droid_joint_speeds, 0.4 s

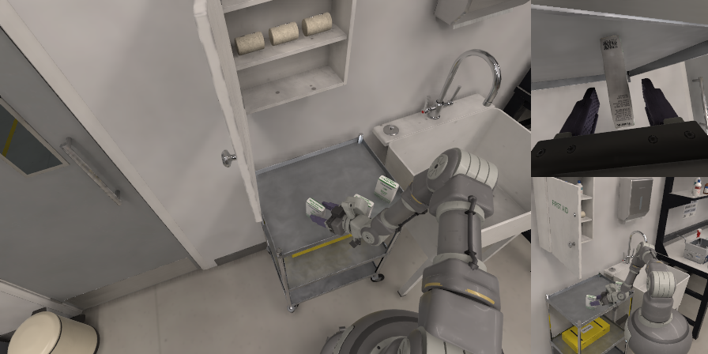R joints 88 85 19 101 -61 -48 -15, 353 -419 75, 86 -24 -45, 27 96 0, 60. Torso joints 353. Camera 188 97 997, 36 -50 -79, -88 -45 -12

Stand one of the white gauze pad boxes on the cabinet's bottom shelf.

[-0.02, 0.01, 0.01, -0.03, 0.01, 0.01, 0.01, 0.72, 0.000]
